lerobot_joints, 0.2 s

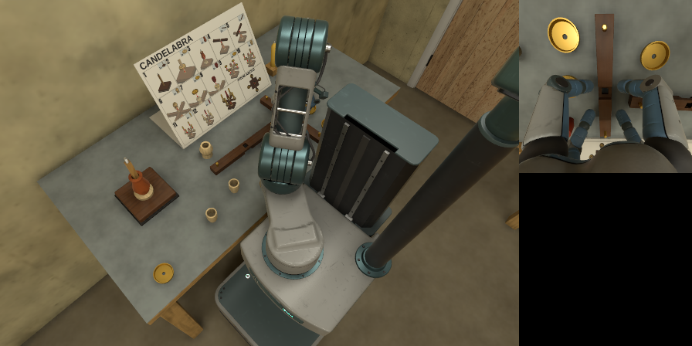R joints 126 20 15 119 0 46 -102, -309 -323 64, 1 0 -100, 73 -68 1, 62, tips 0 -40 158, 40 0 157, 0 41 157, -40 0 157. Torso joints 595. Base. Camera 330 137 938, -37 -36 -86, -71 71 1
{"j1.pos": 125.5, "j2.pos": 20.3, "j3.pos": 15.1, "j4.pos": 119.4, "j5.pos": -0.5, "j6.pos": 45.9, "j7.pos": -102.4, "grip.pos": 39, "thumb_x.pos": 0.0, "thumb_y.pos": -40.2, "thumb_z.pos": 157.7, "index_x.pos": 40.2, "index_y.pos": 0.0, "index_z.pos": 157.2, "middle_x.pos": 0.0, "middle_y.pos": 40.7, "middle_z.pos": 157.2, "ring_x.pos": -40.2, "ring_y.pos": 0.0, "ring_z.pos": 157.4, "t1.pos": 595.0, "forward.pos": 0.0, "left.pos": 0.0, "turn_left.pos": 0.0}

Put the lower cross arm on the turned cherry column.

{"j1.pos": 125.3, "j2.pos": 20.2, "j3.pos": 15.9, "j4.pos": 119.3, "j5.pos": -0.4, "j6.pos": 45.1, "j7.pos": -102.2, "grip.pos": 38, "thumb_x.pos": 0.0, "thumb_y.pos": -40.3, "thumb_z.pos": 157.6, "index_x.pos": 40.3, "index_y.pos": 0.0, "index_z.pos": 157.2, "middle_x.pos": 0.0, "middle_y.pos": 40.8, "middle_z.pos": 157.1, "ring_x.pos": -40.3, "ring_y.pos": 0.0, "ring_z.pos": 157.4, "t1.pos": 594.9, "forward.pos": 0.0, "left.pos": 0.0, "turn_left.pos": 0.0}
